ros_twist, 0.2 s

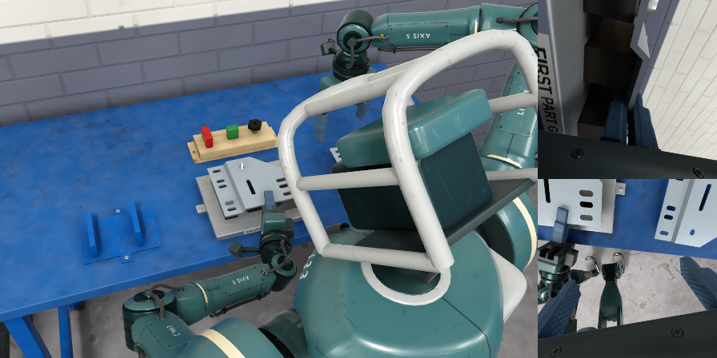R 410 -306 269, 0 0 -100, 0 -100 0, 110. L 486 -184 62, 83 -55 1, -1 0 100, 4. Base. Camera -135 355 920, 54 -47 -70, -63 -78 3

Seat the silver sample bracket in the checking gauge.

right_twist: {linear: {x: 0.000, y: 0.000, z: 0.000}, angular: {x: 0.00, y: 0.00, z: 0.00}}
right_gripper: {position: 0.110}
left_twist: {linear: {x: 0.001, y: -0.001, z: -0.003}, angular: {x: 0.00, y: 0.05, z: 0.00}}
left_gripper: {position: 0.000}
cmd_vel: {linear: {x: 0.000, y: 0.000}, angular: {z: 0.00}}
